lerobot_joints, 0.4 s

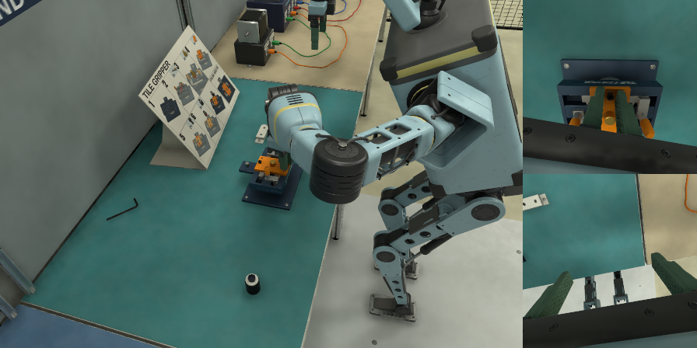R joints 139 36 -81 112 -65 103 -101, 409 -139 257, 0 0 -100, 0 -100 0, 110. L joints 143 60 -115 125 98 -81 49, 411 276 92, 0 1 -100, 21 98 1, 17. Torso joints 402. Base. Camera 176 1073 880, 26 -66 -70, -95 -30 -7
{"right_j1.pos": 139.0, "right_j2.pos": 36.4, "right_j3.pos": -81.3, "right_j4.pos": 111.6, "right_j5.pos": -65.1, "right_j6.pos": 102.9, "right_j7.pos": -100.6, "right_grip.pos": 100, "left_j1.pos": 142.7, "left_j2.pos": 60.4, "left_j3.pos": -114.8, "left_j4.pos": 125.4, "left_j5.pos": 98.4, "left_j6.pos": -81.4, "left_j7.pos": 49.3, "left_grip.pos": 15, "t1.pos": 401.6, "forward.pos": 0.0, "left.pos": 0.0, "turn_left.pos": 0.0}

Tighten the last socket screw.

{"right_j1.pos": 139.0, "right_j2.pos": 36.4, "right_j3.pos": -81.2, "right_j4.pos": 111.6, "right_j5.pos": -65.1, "right_j6.pos": 103.0, "right_j7.pos": -100.5, "right_grip.pos": 100, "left_j1.pos": 144.7, "left_j2.pos": 59.9, "left_j3.pos": -117.2, "left_j4.pos": 125.4, "left_j5.pos": 99.1, "left_j6.pos": -80.2, "left_j7.pos": 100.8, "left_grip.pos": 15, "t1.pos": 400.8, "forward.pos": -0.1, "left.pos": 0.0, "turn_left.pos": 0.0}
